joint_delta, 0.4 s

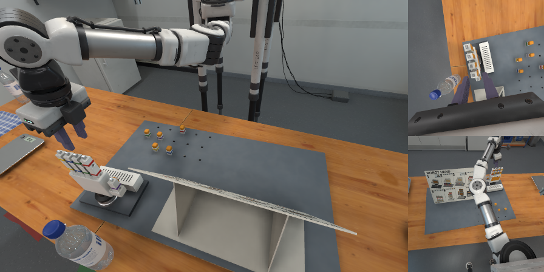R joints -21 97 73 50 -96 -98 50, 910 -103 307, 4 -24 -97, -99 -13 -1, 30. Torso joints 622. Base. Camera 1057 318 591, -63 -34 -70, -41 91 -8

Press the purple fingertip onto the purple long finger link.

R388512487789451481319508 T502 B500500500
